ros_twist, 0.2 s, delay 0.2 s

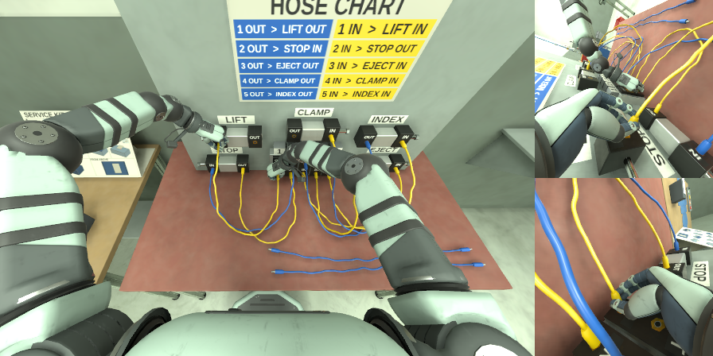R 619 -44 867, 32 -21 -93, -8 97 -24, 7, tips 14 30 104, 18 51 105, 5 49 105, -8 37 47. L 615 173 1056, 27 -2 -96, 9 100 1, 5, tips 16 -27 104, 24 -46 106, 2 -44 104, -8 -36 47. Base. Head 0 54. Camera 124 1 1548, 58 0 -81, 0 -100 0

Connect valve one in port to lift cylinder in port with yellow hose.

right_twist: {linear: {x: 0.000, y: 0.000, z: 0.000}, angular: {x: 0.00, y: 0.00, z: 0.00}}
right_gripper: {position: 0.000}
right_thumb: {thumb_x: -0.006, thumb_y: -0.004, thumb_z: 0.000}
right_index: {index_x: -0.002, index_y: -0.008, index_z: -0.004}
right_middle: {middle_x: 0.000, middle_y: 0.000, middle_z: 0.000}
right_ring: {ring_x: 0.000, ring_y: 0.000, ring_z: 0.000}
left_twist: {linear: {x: -0.002, y: -0.001, z: 0.002}, angular: {x: 0.00, y: 0.00, z: 0.00}}
left_gripper: {position: 0.000}
left_thumb: {thumb_x: 0.000, thumb_y: 0.000, thumb_z: 0.000}
left_index: {index_x: 0.000, index_y: 0.000, index_z: 0.000}
left_middle: {middle_x: 0.000, middle_y: 0.000, middle_z: 0.000}
left_ring: {ring_x: 0.000, ring_y: 0.000, ring_z: 0.000}
cmd_vel: {linear: {x: 0.000, y: 0.000}, angular: {z: 0.00}}
head: {pan: 0.00, tilt: 0.00}
